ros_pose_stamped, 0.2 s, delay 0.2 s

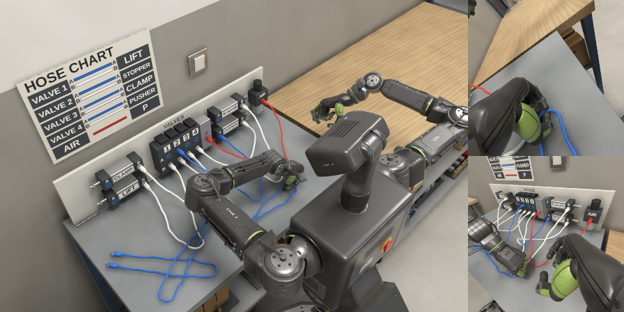R 365 -339 182, -18 65 -74, 96 26 0, 14, tips 17 27 106, 17 68 108, 6 43 74, -10 40 66, -21 39 60. L 350 -193 -3, -5 -1 -100, -13 99 0, 0, tips 18 -35 107, 19 -51 108, 7 -44 68, -10 -41 61, -22 -40 54. Base. Camera -284 616 1147, 55 -46 -70, -67 -74 -4
right_pose: {position: {x: 0.3654, y: -0.3394, z: 0.1817}, orientation: {x: -0.566, y: -0.741, z: -0.219, w: 0.286}}
right_gripper: {position: 0.0137}
right_thumb: {thumb_x: 0.0171, thumb_y: 0.0267, thumb_z: 0.1064}
right_index: {index_x: 0.0174, index_y: 0.0675, index_z: 0.1076}
right_middle: {middle_x: 0.0062, middle_y: 0.0434, middle_z: 0.0742}
right_ring: {ring_x: -0.0099, ring_y: 0.0401, ring_z: 0.0664}
right_little: {little_x: -0.0214, little_y: 0.0388, little_z: 0.0598}
left_pose: {position: {x: 0.3496, y: -0.1925, z: -0.0029}, orientation: {x: 0.064, y: -0.998, z: 0.003, w: 0.025}}
left_gripper: {position: 0.0000}
left_thumb: {thumb_x: 0.0178, thumb_y: -0.0346, thumb_z: 0.1066}
left_index: {index_x: 0.0192, index_y: -0.0507, index_z: 0.1082}
left_middle: {middle_x: 0.0068, middle_y: -0.0440, middle_z: 0.0676}
left_ring: {ring_x: -0.0098, ring_y: -0.0413, ring_z: 0.0606}
left_little: {little_x: -0.0215, little_y: -0.0401, little_z: 0.0544}
base: {forward: 0.0000, left: 0.0000, turn_left: 0.000}

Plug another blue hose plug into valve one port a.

right_gripper: {position: 0.0141}
right_thumb: {thumb_x: 0.0171, thumb_y: 0.0259, thumb_z: 0.1060}
right_index: {index_x: 0.0176, index_y: 0.0679, index_z: 0.1075}
right_middle: {middle_x: 0.0062, middle_y: 0.0435, middle_z: 0.0742}
right_ring: {ring_x: -0.0099, ring_y: 0.0401, ring_z: 0.0663}
right_little: {little_x: -0.0206, little_y: 0.0388, little_z: 0.0593}
left_pose: {position: {x: 0.3496, y: -0.1925, z: -0.0028}, orientation: {x: 0.064, y: -0.998, z: 0.003, w: 0.025}}
left_gripper: {position: 0.0260}
left_thumb: {thumb_x: 0.0158, thumb_y: -0.0185, thumb_z: 0.1076}
left_index: {index_x: 0.0164, index_y: -0.0765, index_z: 0.1077}
left_middle: {middle_x: 0.0058, middle_y: -0.0439, middle_z: 0.0744}
left_ring: {ring_x: -0.0098, ring_y: -0.0393, ring_z: 0.0644}
left_little: {little_x: -0.0213, little_y: -0.0391, little_z: 0.0589}
